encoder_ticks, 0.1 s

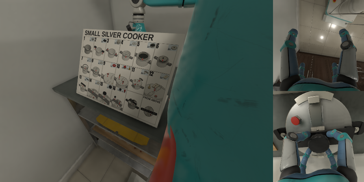R joints 23 81 -20 86 83 -91 51, 401 -581 159, 0 0 -100, 70 -71 0, 60, tips 0 -37 122, 36 0 123, 0 36 123, -36 0 123. L joints 60 81 -71 139 -99 78 -48, 302 298 148, 0 0 -100, -50 -87 0, 126, tips 0 73 123, 73 0 123, 0 -73 123, -73 0 123. Torso joints 510. Base. Head -60 38. Camera 119 -75 296, 39 -68 -62, -87 -50 0
2308,2973,1819,3027,2996,1015,2630,60,0,-37,122,36,0,123,0,36,123,-36,0,123,2736,2965,1244,3625,917,2938,1505,126,0,73,123,73,0,123,0,-73,123,-73,0,123,510,0,0,2048,1366,2480

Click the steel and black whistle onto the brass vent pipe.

2309,2973,1819,3027,2996,1015,2631,65,0,-39,123,40,0,123,0,40,123,-40,0,123,2736,2965,1244,3625,917,2938,1505,126,0,73,123,73,0,123,0,-73,123,-73,0,123,510,0,0,2048,1368,2480
